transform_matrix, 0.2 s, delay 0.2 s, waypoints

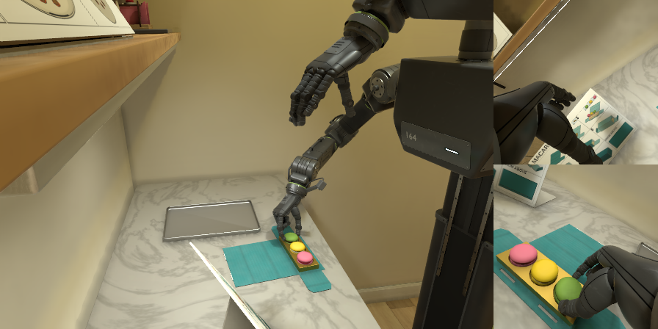R 384 -188 852, -5 34 -94, 99 14 0, 23, tips 13 14 105, 13 62 105, 5 38 52, -9 36 47, -18 35 43. L 485 107 1282, 0 0 -100, -100 0 0, 81, tips 13 10 103, 18 -89 104, 3 -90 105, -11 -90 102, -24 -88 86. Base. Camera 768 563 1408, -30 -88 -37, -94 33 -2
right matrix: -0.132 0.990 -0.047 0.384 0.929 0.140 0.344 -0.188 0.347 0.001 -0.938 0.852; gripper: 0.023; thumb: 0.013 0.014 0.105; index: 0.013 0.062 0.105; middle: 0.005 0.038 0.052; ring: -0.009 0.036 0.047; little: -0.018 0.035 0.043
left matrix: 0.002 -1.000 -0.002 0.485 -1.000 -0.002 0.001 0.107 -0.001 0.002 -1.000 1.282; gripper: 0.081; thumb: 0.013 0.010 0.103; index: 0.018 -0.089 0.104; middle: 0.003 -0.090 0.105; ring: -0.011 -0.090 0.102; little: -0.024 -0.088 0.086
base: 0.000 0.000 0.000

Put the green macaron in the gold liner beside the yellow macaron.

right matrix: -0.126 0.991 -0.049 0.384 0.932 0.135 0.337 -0.189 0.340 -0.003 -0.940 0.852; gripper: 0.036; thumb: 0.013 0.006 0.105; index: 0.013 0.073 0.105; middle: 0.005 0.036 0.058; ring: -0.009 0.035 0.051; little: -0.018 0.033 0.046
left matrix: 0.002 -1.000 -0.002 0.485 -1.000 -0.002 0.001 0.106 -0.001 0.002 -1.000 1.282
